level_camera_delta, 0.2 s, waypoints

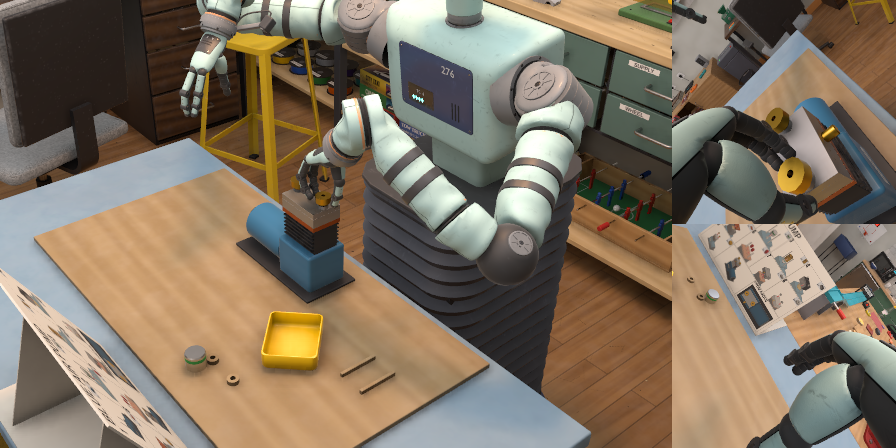R -219 665 1389, 0 100 0, -52 0 -85, 81, tips 13 -10 103, 18 89 104, 3 90 105. L -15 764 1229, 0 100 -1, 73 -1 -68, 34, tips 13 -16 104, 18 -63 106, 3 -63 105. Base. Camera 1767, 0 55 83, 100 -1 0

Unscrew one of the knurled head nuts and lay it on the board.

R499500500500500500500t500500500i500500500m500500500 L500500499500556501488t500494500i499507500m500505500
